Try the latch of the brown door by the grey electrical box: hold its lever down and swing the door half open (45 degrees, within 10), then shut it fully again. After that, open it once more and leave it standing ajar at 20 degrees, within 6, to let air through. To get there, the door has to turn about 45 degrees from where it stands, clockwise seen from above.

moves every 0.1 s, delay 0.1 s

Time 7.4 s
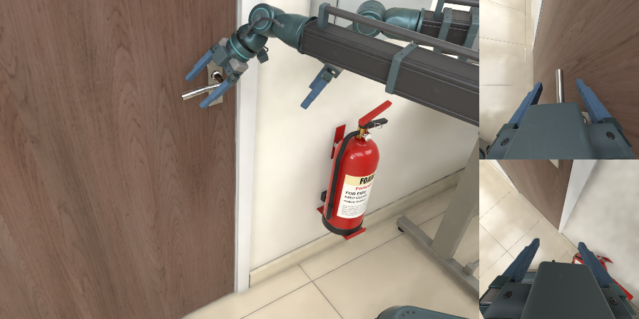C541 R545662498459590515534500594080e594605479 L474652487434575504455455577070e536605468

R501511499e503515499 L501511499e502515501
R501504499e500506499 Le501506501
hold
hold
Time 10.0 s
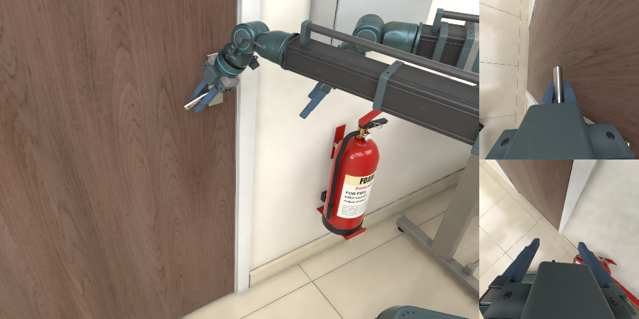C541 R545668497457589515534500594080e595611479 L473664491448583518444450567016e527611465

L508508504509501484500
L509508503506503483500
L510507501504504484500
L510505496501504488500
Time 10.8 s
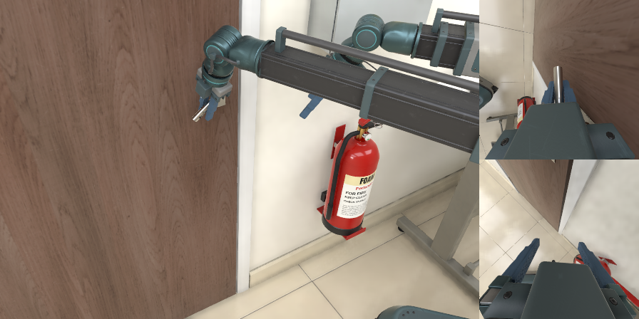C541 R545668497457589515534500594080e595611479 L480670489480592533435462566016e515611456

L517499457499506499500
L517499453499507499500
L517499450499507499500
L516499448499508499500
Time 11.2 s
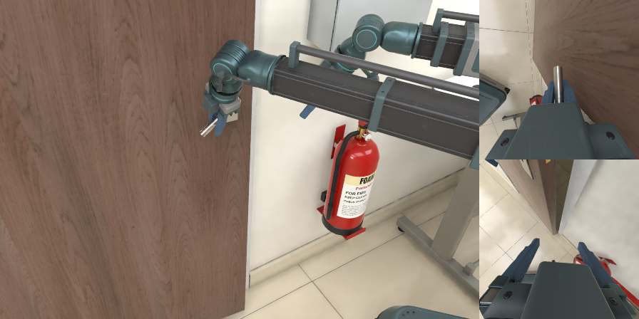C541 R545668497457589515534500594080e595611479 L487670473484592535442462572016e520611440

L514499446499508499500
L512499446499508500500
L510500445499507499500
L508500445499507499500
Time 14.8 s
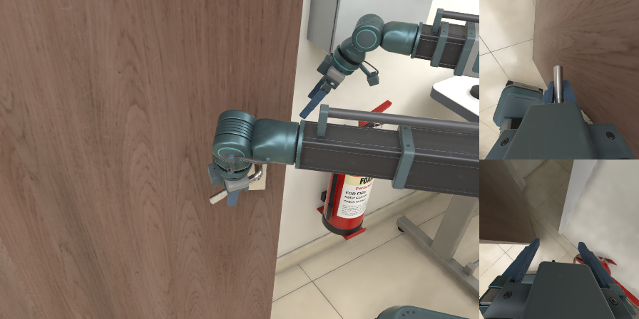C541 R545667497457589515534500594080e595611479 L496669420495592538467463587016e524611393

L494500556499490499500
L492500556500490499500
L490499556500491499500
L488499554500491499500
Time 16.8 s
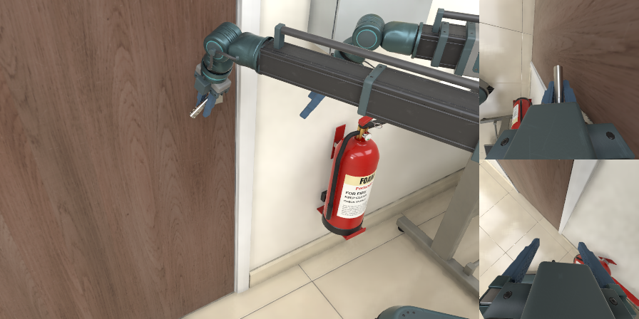C541 R545667497457589515534500594080e595611479 L477669493475592531433460562016e514611461

L489490500493496517500
L490489500490497517500
L491488499489498516500
L492488500489499514500
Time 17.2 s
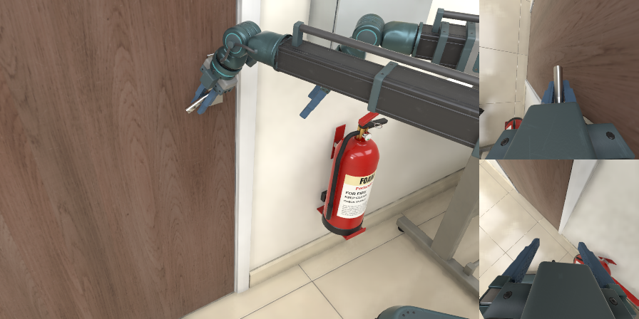C541 R545667497457589515534500594080e595611479 L474665492453585521440451564016e524611465

L494488499489500511500
L496490499490501509500
L497492499492501506500
L499494499495501504500
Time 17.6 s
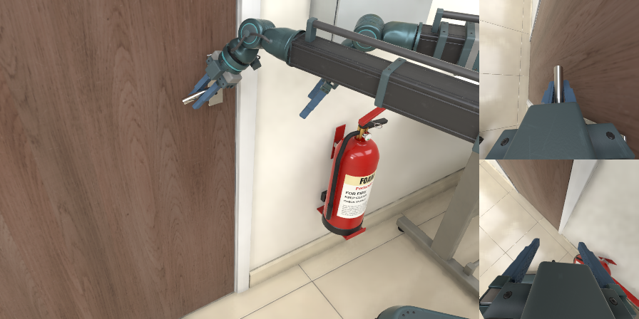C541 R545668497457589515534500594080e595611479 L472660490437577509450451572016e531611469

hold
L500499500499500500500
hold
hold
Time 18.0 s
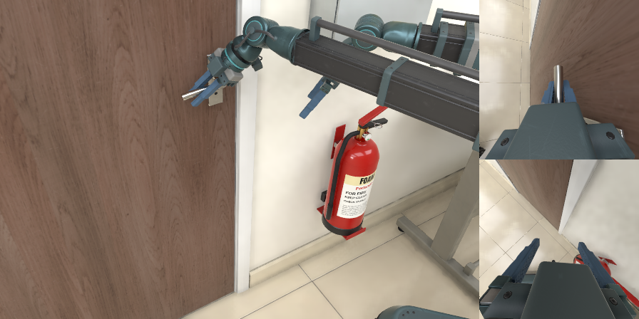C541 R545668497457589515534500594080e595611479 L471658490434574507454452575016e533611470

L501503500501499497500
L501505501503498495500
L502508501506498493500
L503508502509498491500
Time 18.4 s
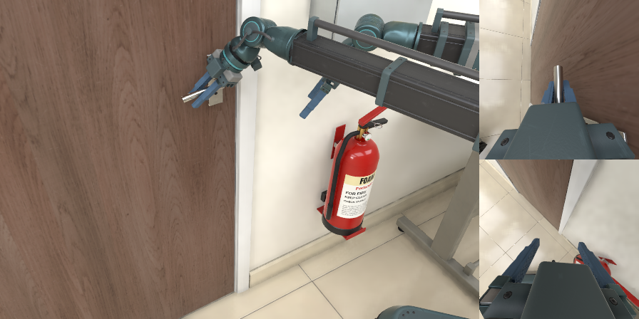C541 R545667497457589515534500594080e595611479 L472660490437577508451453573016e531611470

L505510502511497489500
L506509503511497488500
L507509503510499487500
L508509503510500485500
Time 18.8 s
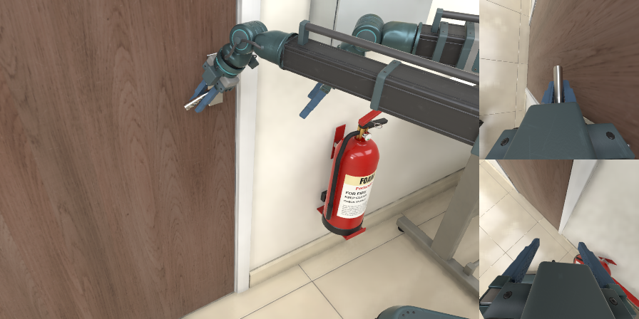C541 R545668497457589515534500594080e595611479 L473664492450584520443451565016e526611466

L509509502509501483500
L509508502506503483500
L509507499503504485500
L509505496501504487500
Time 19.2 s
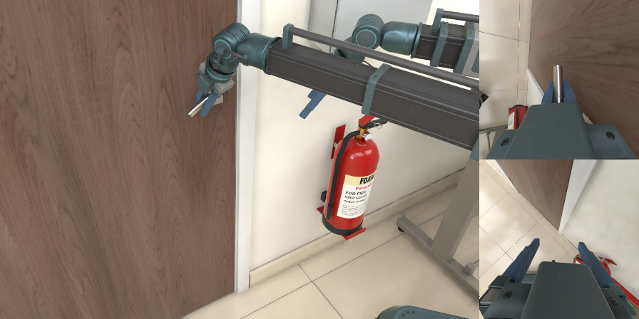C541 R545668497457589515534500594080e595611479 L477668493470590531434457562016e518611461

L511503487500504492500
L512501477499504496500
R501498499 L516500466499506498500
L517499459499506499500
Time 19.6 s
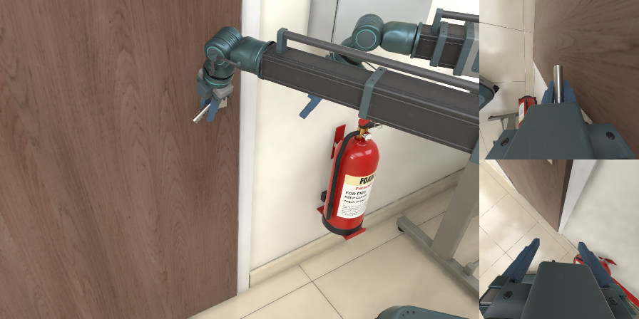C541 R545668498457589515534500594080e595611479 L481670488480592533435463566016e515611456

L518499453499507499500
L517499451499507499500
L515499450500507500500
L513499450500507501500
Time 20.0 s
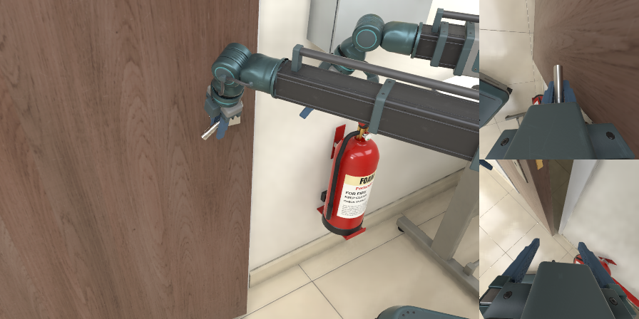C541 R545667497457589515534500594080e595611479 L488669469484592535444462574016e520611439

L509497449500505505500
L505495450500503510500
L500492453499502515500
L497490458498502519500
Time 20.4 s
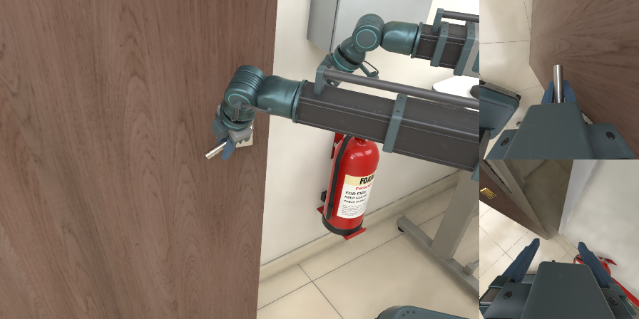C541 R545667497457589515534500594080e595611479 L492668450478590538454456578016e527611420

L495489467496501519500
L494489477495501518500
L494488487494500517500
L494488494493500515500
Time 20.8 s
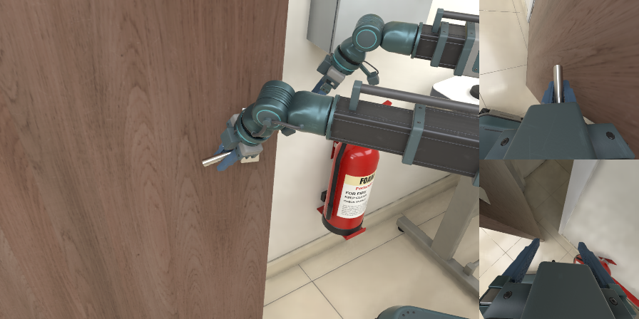C541 R545667497457589515534500594080e595611479 L490663438456583535471450581016e539611408

L496490498493500512500
L497491498494501510529
L498493498495501507500
L499494498496500505500
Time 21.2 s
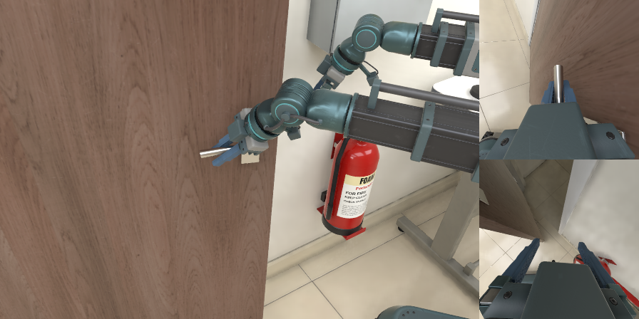C541 R545668497457589515534500594080e595611479 L488659437441575529482452586016e547611410

L500497499
L501498499499500501500
L501499499
hold
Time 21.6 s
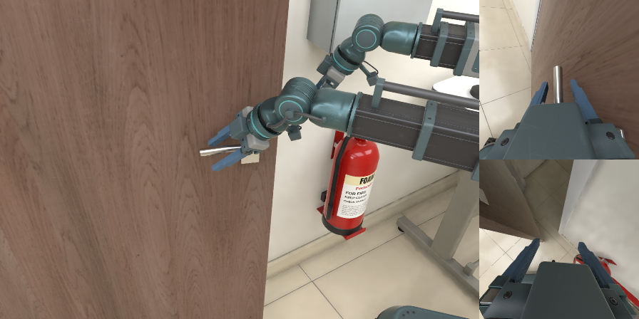C541 R545667497457589515534500594080e595611479 L487658436439574527483454587045e549611410

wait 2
L501496496501500501525
L502493492504500502500
L504490490509501502500
L506486490514501502500
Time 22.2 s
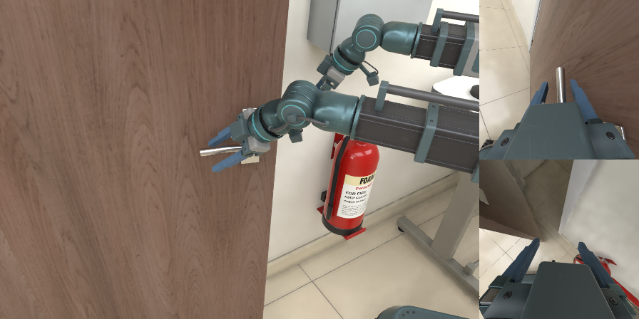C541 R545668497457589515534500594080e595611479 L487657434437572530484450585045e550611408

L509485487517503500500
L511485483517504498500
L511488476514505497500
L511493470509505497500
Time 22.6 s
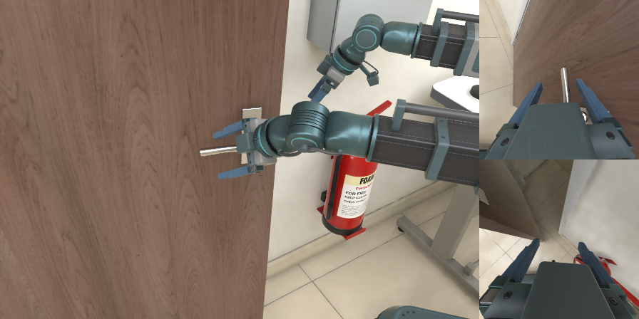C541 R545667497457589515534500594080e595611479 L491651428440564549487432572070e553611394

L511501462501504497500
L511509455494502497500
L510516451489501496500
L510520451485501495500
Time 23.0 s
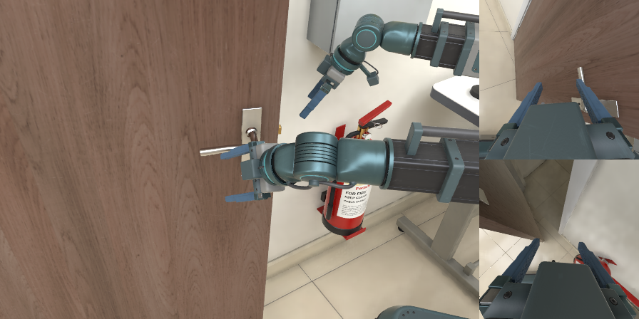C541 R545667497457589515534500594080e595611479 L495653411445567551487433573070e554611379

L509521455484501495500
L509518461484501495500
L507513471487501496500
L504508480491500498500
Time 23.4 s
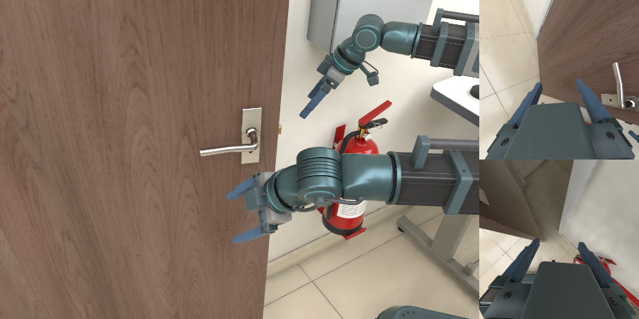C541 R545667497457589515534500594080e595611479 L499662394451580536485452586070e554611371

L502504490495500499500
hold
L501499500
hold
hold
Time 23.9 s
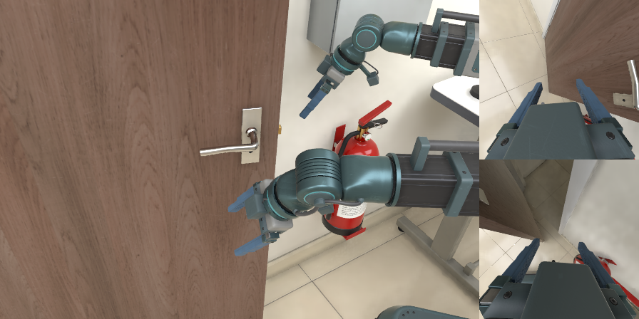C541 R545667497457589515534500594080e595611479 L499663390453582531484458589070e554611370

hold
hold
L501499501
hold
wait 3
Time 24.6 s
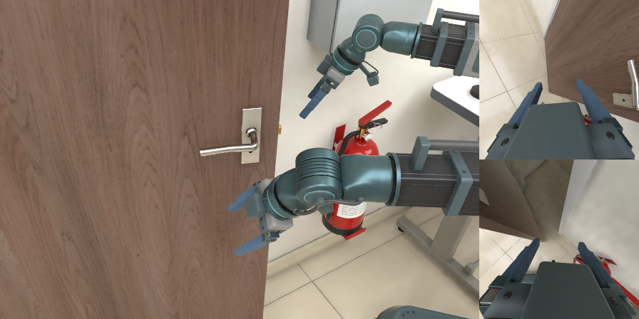C541 R545667497457589515534500594080e595611479 L499663390453583531484458589070e554611371

hold
hold
hold
hold
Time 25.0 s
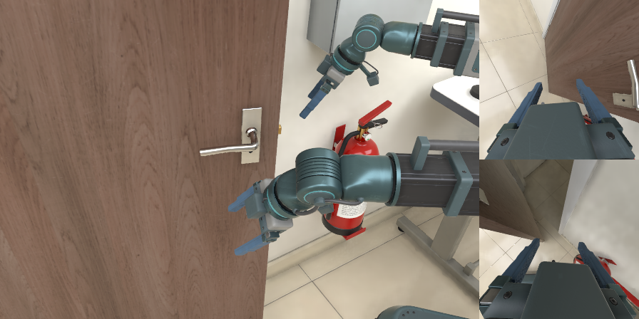C541 R545667497457589515534500594080e595611479 L499663390453583531484458589070e554611371

hold
hold
hold
hold
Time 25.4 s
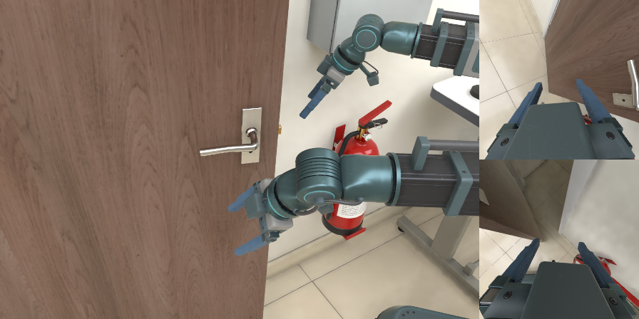C541 R545667497457589515534500594080e595611479 L499663390453583531484458589070e554611371

done
